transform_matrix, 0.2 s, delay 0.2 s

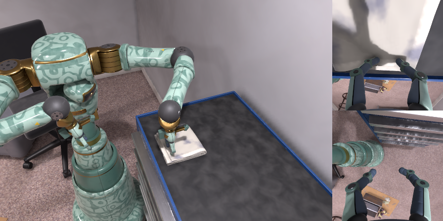R 319 20 1052, -5 26 -97, 99 17 0, 36, tips 0 -24 97, 0 23 97. L 385 273 986, 0 0 -100, 100 -2 0, 25, tips 0 19 96, 0 -18 97. Camera 904 80 1646, -71 25 -66, 35 94 -2
right matrix: -0.163 0.986 -0.045 0.319 0.951 0.169 0.258 0.020 0.262 -0.001 -0.965 1.052; gripper: 0.036; thumb: 0.000 -0.024 0.097; index: 0.000 0.023 0.097
left matrix: 0.017 1.000 -0.003 0.385 1.000 -0.017 -0.003 0.273 -0.003 -0.003 -1.000 0.986; gripper: 0.025; thumb: 0.000 0.019 0.096; index: 0.000 -0.018 0.097

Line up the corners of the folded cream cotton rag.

right matrix: -0.163 0.986 -0.046 0.320 0.951 0.169 0.258 0.020 0.262 -0.001 -0.965 1.051; gripper: 0.037; index: 0.000 0.024 0.097
left matrix: 0.016 1.000 -0.004 0.381 1.000 -0.016 -0.002 0.273 -0.002 -0.004 -1.000 0.983; gripper: 0.000; thumb: 0.000 -0.016 0.076; index: 0.000 0.026 0.064
